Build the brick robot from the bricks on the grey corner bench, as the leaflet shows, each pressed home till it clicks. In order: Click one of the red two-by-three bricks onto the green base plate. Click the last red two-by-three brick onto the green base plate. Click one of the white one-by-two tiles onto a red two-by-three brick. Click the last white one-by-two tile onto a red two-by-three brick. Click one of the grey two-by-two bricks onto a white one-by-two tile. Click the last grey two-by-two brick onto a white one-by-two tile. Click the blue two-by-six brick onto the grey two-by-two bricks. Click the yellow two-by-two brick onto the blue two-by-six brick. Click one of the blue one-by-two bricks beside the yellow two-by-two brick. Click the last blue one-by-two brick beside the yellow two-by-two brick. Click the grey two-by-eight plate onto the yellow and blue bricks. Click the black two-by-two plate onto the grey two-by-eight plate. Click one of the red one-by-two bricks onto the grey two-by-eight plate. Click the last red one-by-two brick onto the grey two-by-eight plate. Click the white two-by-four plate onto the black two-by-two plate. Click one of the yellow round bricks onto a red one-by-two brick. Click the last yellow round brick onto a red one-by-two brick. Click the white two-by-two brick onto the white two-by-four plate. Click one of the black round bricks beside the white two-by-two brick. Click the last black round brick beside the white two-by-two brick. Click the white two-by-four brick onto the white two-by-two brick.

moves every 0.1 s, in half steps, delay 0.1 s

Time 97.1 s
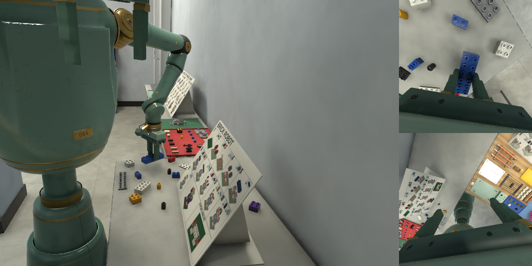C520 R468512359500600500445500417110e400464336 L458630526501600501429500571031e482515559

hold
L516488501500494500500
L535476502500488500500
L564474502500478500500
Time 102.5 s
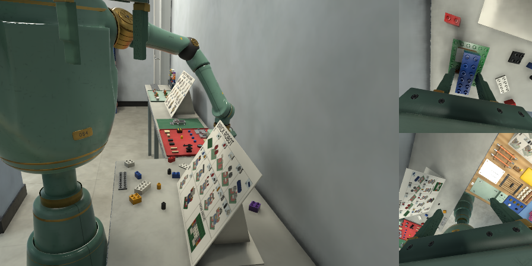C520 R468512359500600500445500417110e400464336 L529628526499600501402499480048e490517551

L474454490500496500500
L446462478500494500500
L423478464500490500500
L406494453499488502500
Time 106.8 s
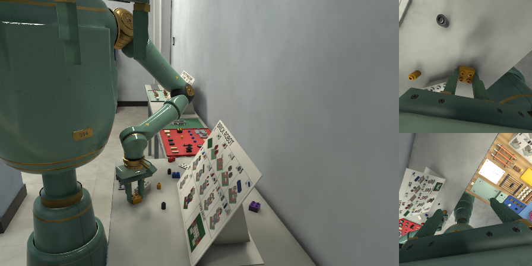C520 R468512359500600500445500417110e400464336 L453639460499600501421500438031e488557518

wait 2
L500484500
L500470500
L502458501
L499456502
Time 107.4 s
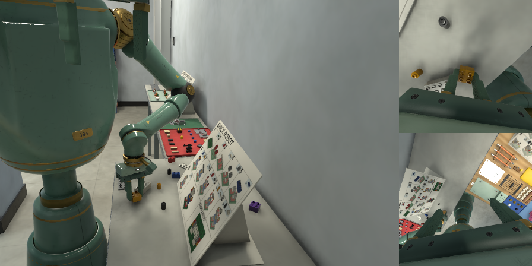C520 R468512359500600500445500417110e400464336 L453636460498600501421499438031e488556518

L499470502
hold
hold
hold
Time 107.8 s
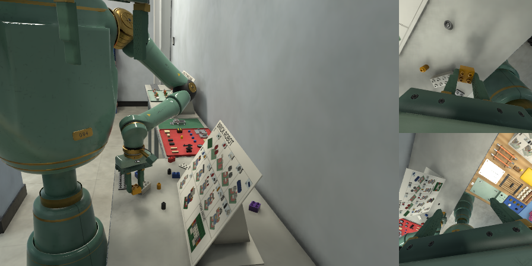C520 R468512359500600500445500417110e400464336 L453630460499600501421500438031e490554519

L507486512500502500500
L516474530500504500500
L532470553500506500500e519448554
L548474571500508500500
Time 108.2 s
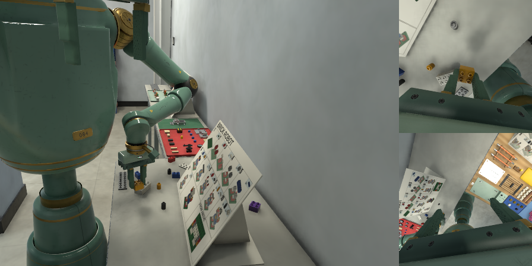C520 R468512359500600500445500417110e400464336 L456625466499600501420500440031e492549525

L559478580500512500500
L564480580500514500500
L568482581500514500500
L570484579500514500500
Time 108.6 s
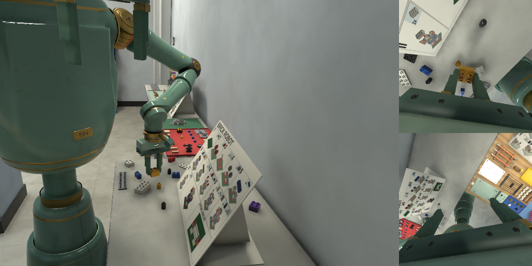C520 R468512359500600500445500417110e400464336 L469621483499600501414499448031e492532543

L573486578500514500500
L576486575500514500500
L581488572500516500500
L581490570501516498500
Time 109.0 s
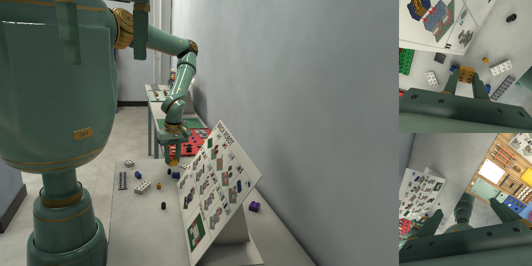C520 R468512359500600500445500417110e400464336 L483619497498600501410499456031e489520552

L582490566501516498500
L583490565500514500500
L586490561500514500500
L589490560501514498500
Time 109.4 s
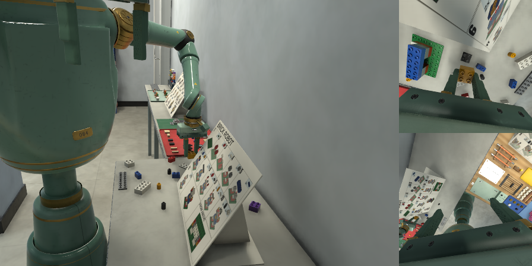C520 R468512359500600500445500417110e400464336 L503616512499600501406499467031e484509558

L591492559501514498500
L590494556500514500500
L582502546502512501500
L571512536502510499500
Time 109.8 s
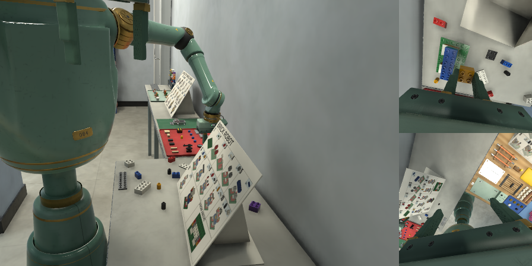C520 R468512359500600500445500417110e400464336 L522616524498600501403499476031e485509558

L548520521501506498500
L526524510
L510522503
L502514501
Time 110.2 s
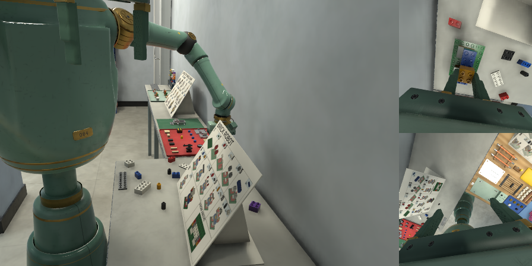C520 R468512359500600500445500417110e400464336 L529620526499600501402499479031e488513555

hold
hold
L499500498500502500500
hold
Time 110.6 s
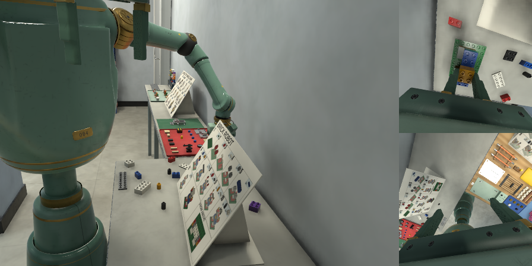C520 R468512359500600500445500417110e400464336 L529621526499600501402500479031e488514554

hold
hold
L499504498
L497506497
L498504501
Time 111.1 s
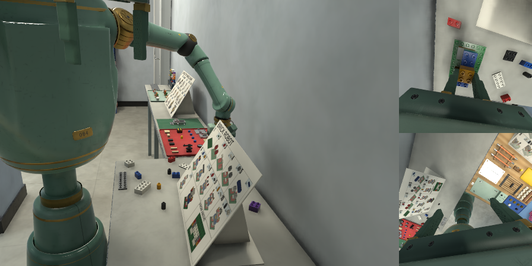C520 R468512359500600500445500417110e400464336 L529622526499600501402499480031e488514554

L499502504
L499502502
L497502497
L497502495
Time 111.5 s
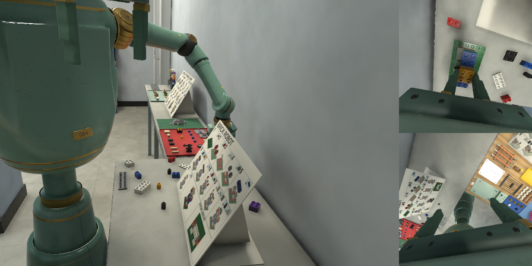C520 R468512359500600500445500417110e400464336 L529622526499600501402500480031e488514554

hold
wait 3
L498506499
L498510499
L500516500
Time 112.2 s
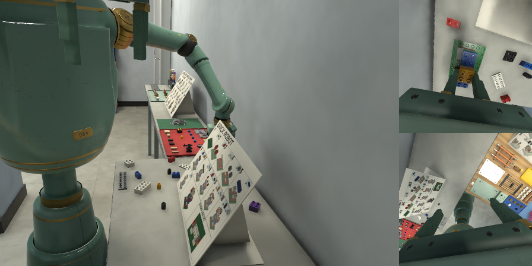C520 R468512359500600500445500417110e400464336 L528622526499600502402500479031e489514554

L500520500
hold
hold
hold
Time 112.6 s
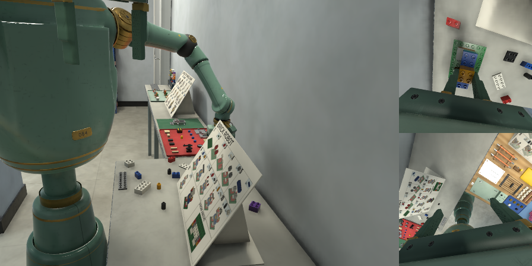C520 R468512359500600500445500417110e400464336 L528623526499600502402500479031e489515554

hold
hold
L498508499
L498502499500500500517
L498500499
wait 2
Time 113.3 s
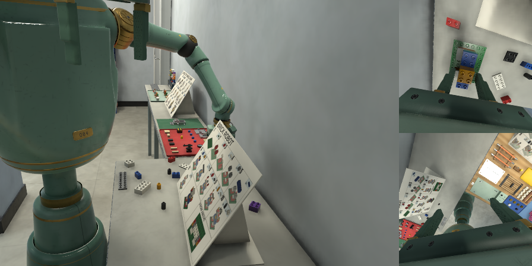C520 R468512359500600500445500417110e400464336 L528623526499600502402500479047e489515554

L500494500
L499478502
L498460501
L481456492
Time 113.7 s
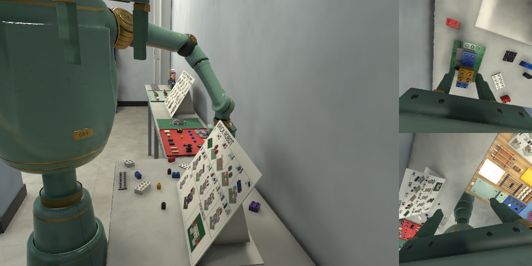C520 R468512359500600500445500417110e400464336 L528621526499600502402500480048e488514554

L461464484499502502500
L435486474499506502500
L414508466500508500500
L402522458500508500500
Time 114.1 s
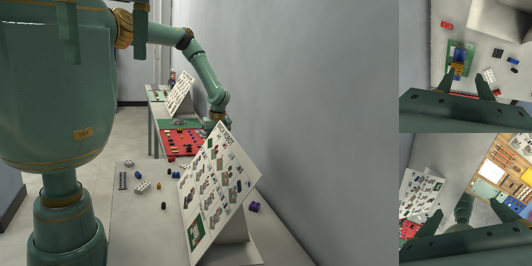C520 R468512359500600500445500417110e400464336 L521614523499600502402499481048e485508558

L398526457500508500500
L400528458499508502500
L406530459499508502500
L417532463
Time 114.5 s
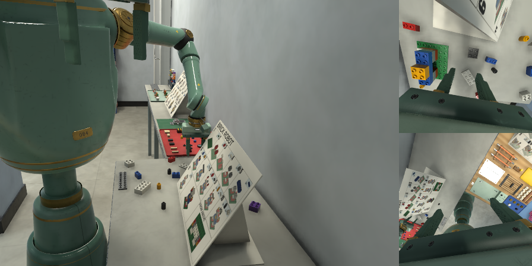C520 R468512359500600500445500417110e400464336 L498620513499600502401499488048e485512558

L428532468500504500500e516532482
L452530479500504500500
L474526488
L487518496
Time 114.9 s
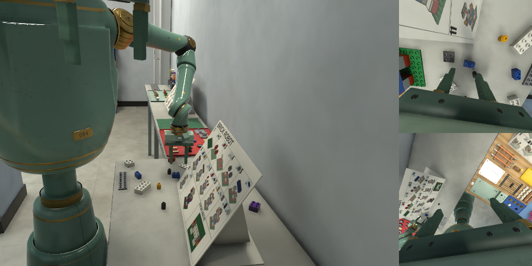C520 R468512359500600500445500417110e400464336 L485627507500600502400500491048e487518554

hold
hold
hold
hold
L501516502
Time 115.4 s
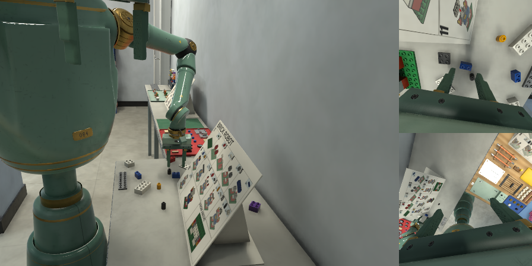C520 R468512359500600500445500417110e400464336 L484629507499600502400499491048e488519554

L501534502
L498542499
L498540499
L498530499
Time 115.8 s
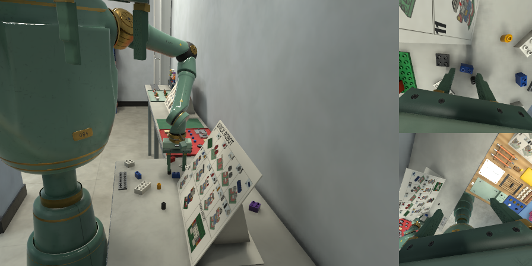C520 R468512359500600500445500417110e400464336 L484635507499600502400499491048e489524551

L500518500
hold
hold
hold
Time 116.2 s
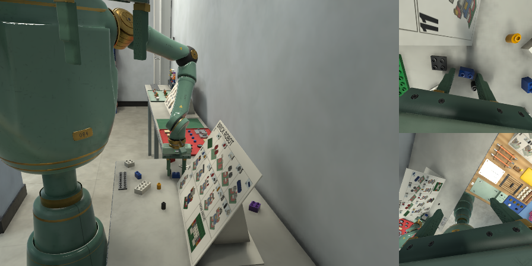C520 R468512359500600500445500417110e400464336 L484639507499600502400499491048e489526550

L500500500500500500460
L500500500500500500460
L500500500500502500466
hold
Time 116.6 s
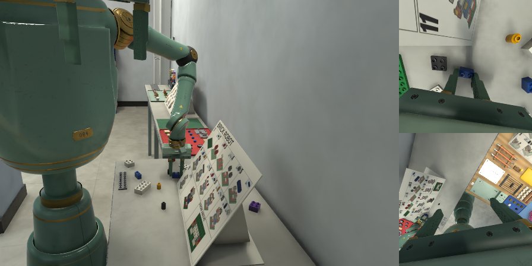C520 R468512359500600500445500417110e400464336 L484639507499600502400499492031e489526550

hold
hold
L500484500
L501468502
L499456502
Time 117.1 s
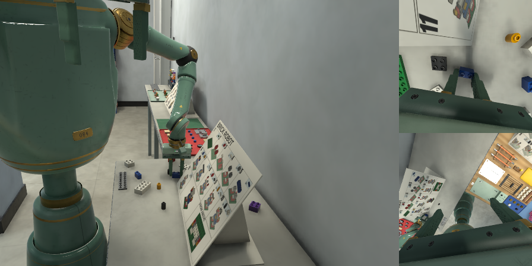C520 R468512359500600500445500417110e400464336 L484637507499600502400499492031e489524551

L498458499
L498472499
hold
hold
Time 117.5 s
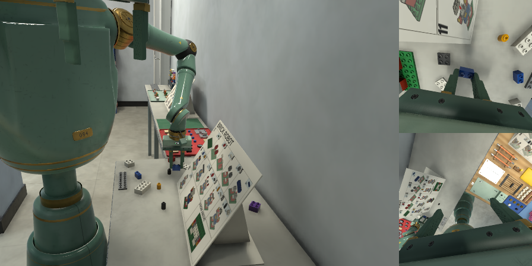C520 R468512359500600500445500417110e400464336 L484630507499600502400499492031e488520553

hold
L509480505498498499500
L521458513498496499500
L549448531500494500500
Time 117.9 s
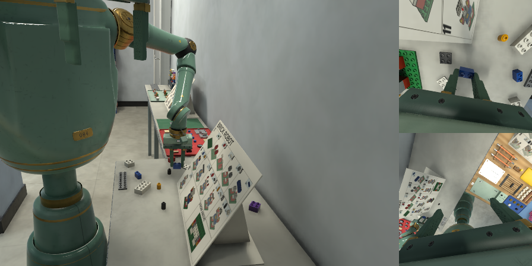C520 R468512359500600500445500417110e400464336 L486627508499600501400499491031e487519554

L574452547502494501500
L588458556500494500500
L593462559500492500500
L592464561500492500500
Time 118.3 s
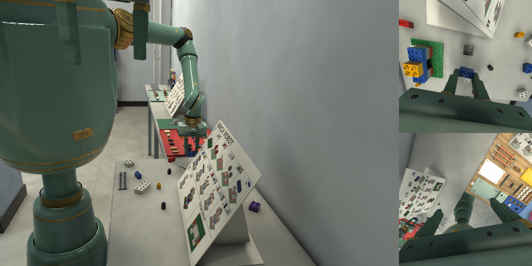C520 R468512359500600500445500417110e400464336 L501618518499600501401499487031e483508560

L590468561500492500500
L590474561500492500500
L585484557501494498500
L561508539501496498500
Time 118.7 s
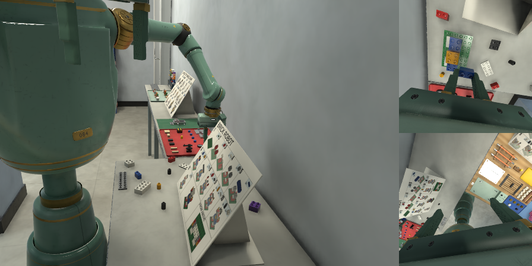C520 R468512359500600500445500417110e400464336 L522611532499600501402499480031e482505561

L534534519
L513546506
L504542501
L498528499
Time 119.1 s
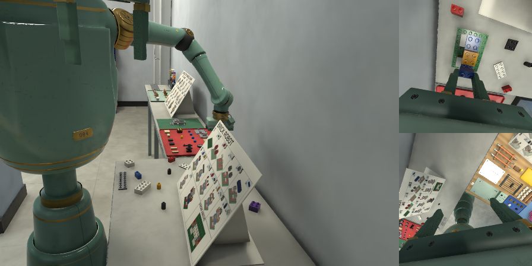C520 R468512359500600500445500417110e400464336 L527618534499600501402499479031e485509558

L498514499
L498506499
hold
hold
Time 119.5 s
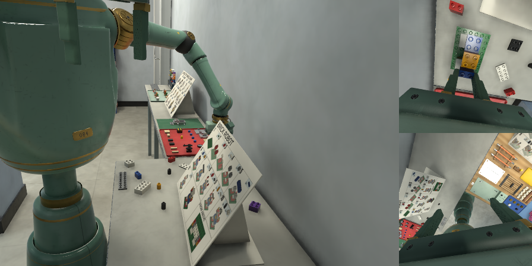C520 R468512359500600500445500417110e400464336 L527621534499600501402500480031e486512557

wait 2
L499500496
L498502493
L498502491
L499502496
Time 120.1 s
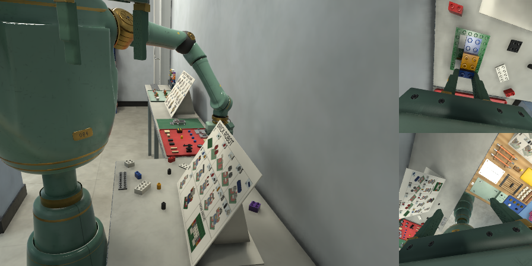C520 R468512359500600500445500417110e400464336 L527622533499600501402500480031e487512556

L503502497
hold
L499502498
L494502498
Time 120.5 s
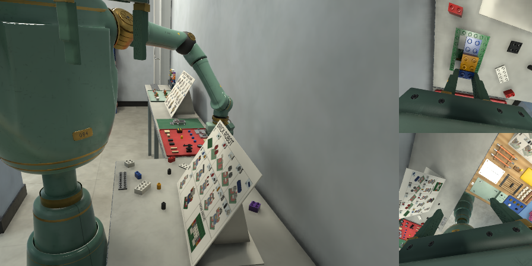C520 R468512359500600500445500417110e400464336 L527622532499600501402500480031e487512556

hold
hold
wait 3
L499506502
L500510500
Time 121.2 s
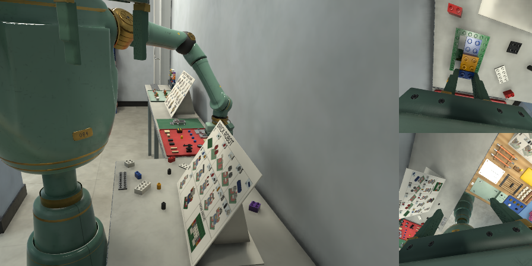C520 R468512359500600500445500417110e400464336 L527622532499600501402500479031e487512556

L500512500
L500512500
L499512502
hold
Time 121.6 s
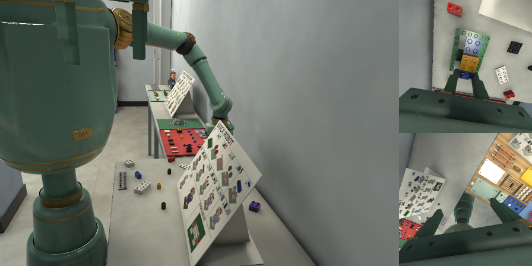C520 R468512359500600500445500417110e400464336 L527623532499600501402500479031e487513556

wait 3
L500506500
L500502500500500500517
L500500500
hold
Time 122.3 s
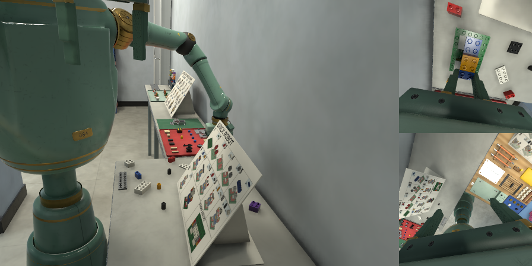C520 R468512359500600500445500417110e400464336 L527623532499600501402499479038e487513556

hold
L499496502
L499478502
L496458501
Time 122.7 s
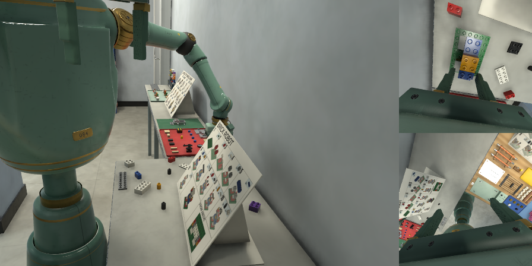C520 R468512359500600500445500417110e400464336 L527623532499600501402500479048e487513556

L475454493500508500500
L449464481500516500500
L423484471499526502500
L408500464499534502500
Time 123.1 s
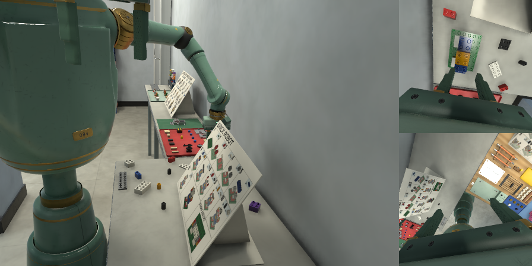C520 R468512359500600500445500417110e400464336 L520614530500600502401500487048e482505561

L405508463500536500500
L407508464500536500500
L408508464499538502500
L413510463499538502500
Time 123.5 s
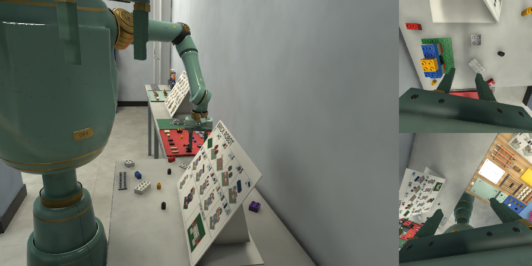C520 R468512359500600500445500417110e400464336 L500616523500600502401500514048e480504562

L416512467500538500500
L417512469500538500500
L417512471499538502500
L415510470499538502500
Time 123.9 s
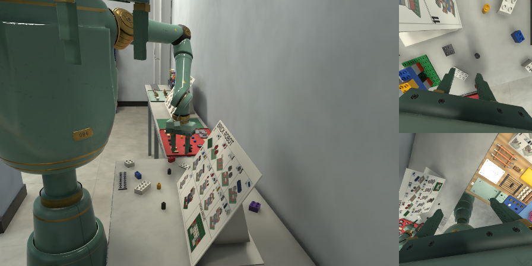C520 R468512359500600500445500417110e400464336 L485618517500600502407500537048e481506561

L413510470500536500500
L412512467500536500500e517548478
L407516464500538500500
L407518462500536500500
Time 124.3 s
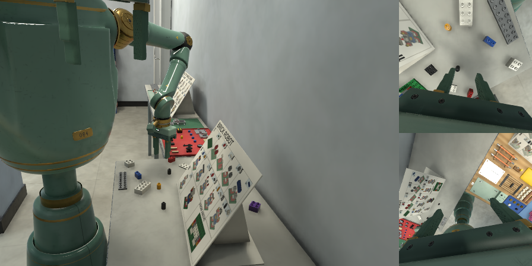C520 R468512359500600500445500417110e400464336 L467620510500600502421499561048e484514558

L414522466500532500500
L429522471500526500500
L450524479500518500500
L469524486499512502500
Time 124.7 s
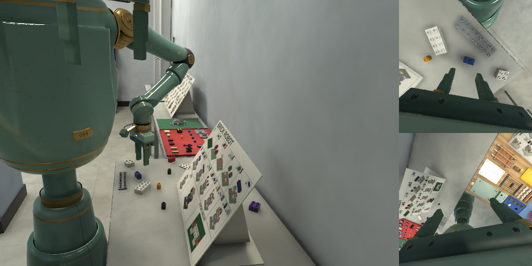C520 R468512359500600500445500417110e400464336 L448625503501600502438499579048e486533549

L485516493
hold
L500500500
hold
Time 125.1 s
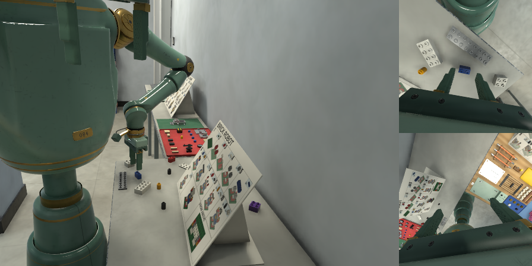C520 R468512359500600500445500417110e400464336 L445628501500600501441499581048e486535548

hold
L502516501
L504534501
L504544501
L504542501
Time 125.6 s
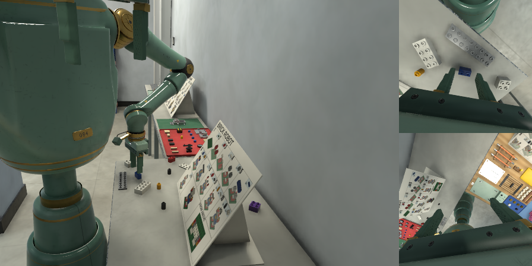C520 R468512359500600500445500417110e400464336 L446633502500600501441499581048e486537547

L502530501
L500516500
L500506500
hold
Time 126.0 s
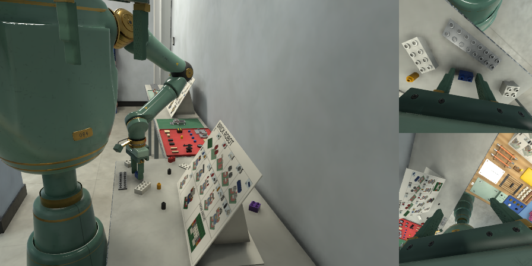C520 R468512359500600500445500417110e400464336 L446639502500600501441499581048e485540544

hold
L499500502500500500460
L499500502500500500460
L498500499500500500460
L498500499500500500490
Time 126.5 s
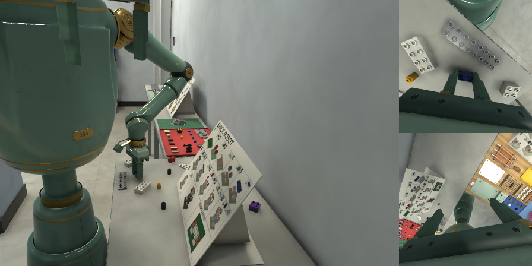C520 R468512359500600500445500417110e400464336 L446639502500600501441499581031e485540544

L500500500500500500490
L500500500500500500490
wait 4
L500484500
L500468500
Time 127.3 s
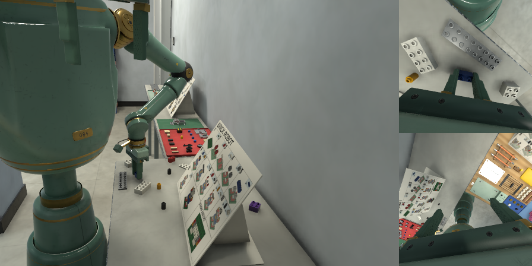C520 R468512359500600500445500417110e400464336 L446638501500600501441499581031e485540545

L499456502
L498456501
L500472500
hold
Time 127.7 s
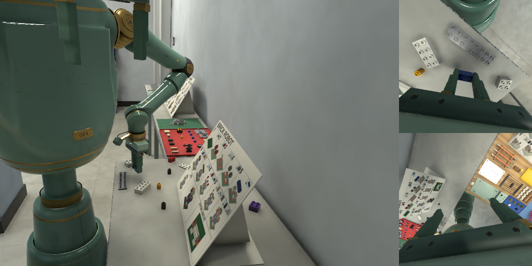C520 R468512359500600500445500417110e400464336 L446631502500600501441499581031e486536547

hold
hold
L510480503501494498500
L525462506501488498500
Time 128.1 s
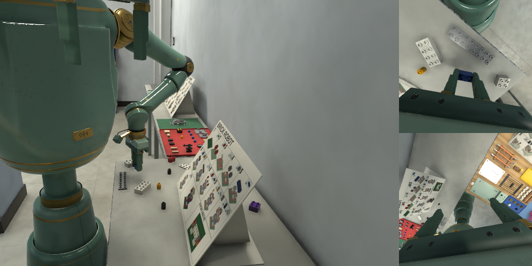C520 R468512359500600500445500417110e400464336 L446629502500600501441499581031e486535548

L555456510500478500500
L581460514500470500500
L595466518500466500500
L597474519500464500500
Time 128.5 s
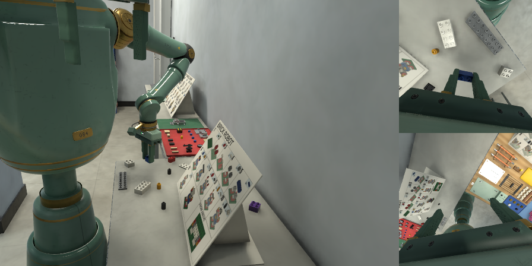C520 R468512359500600500445500417110e400464336 L459621504501600502428499569031e486524553

L594478520500462500500
L592480519500462500500
L589478518500462500500
L589478518500462500500
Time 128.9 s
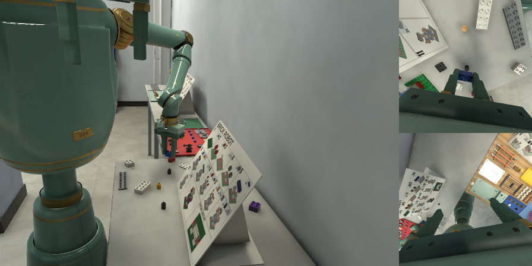C520 R468512359500600500445500417110e400464336 L481615508500600502410499544031e483510559

L588480520501462498500
L589484518501462498500
L591486517501462498500
L593484517500462500500
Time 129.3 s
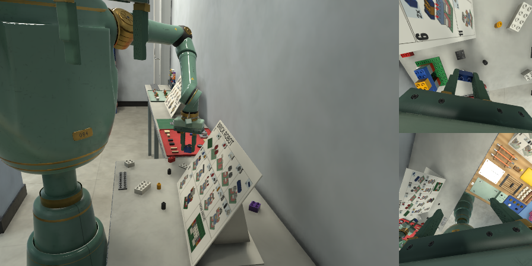C520 R468512359500600500445500417110e400464336 L498612511500600502402499521031e482507560

L599484517500462500500
L601486518501462498500
L599494519501466498500
L588504520501470498500
